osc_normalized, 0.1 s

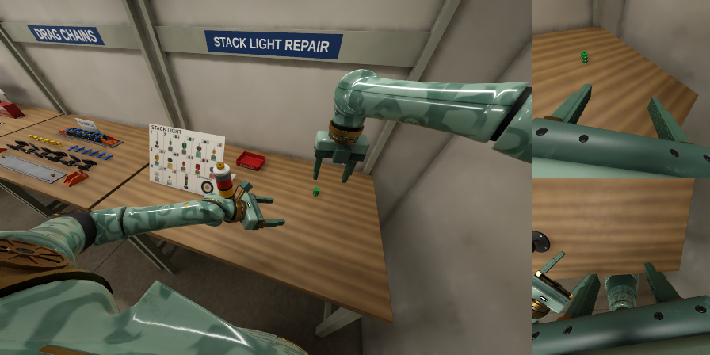R 497 16 343, 0 -1 -100, 23 -97 1, 66. L 440 150 183, 62 -66 -43, -73 -69 0, 84. Base. Camera 99 34 669, 67 29 -68, 40 -92 0

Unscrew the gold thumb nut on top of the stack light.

[0.000, 0.000, 0.000, 0.000, 0.000, 0.000, -0.20, 0.000, 0.000, 0.000, 0.000, 0.000, 0.000, -0.53, 0.012, 0.018, 0.020]
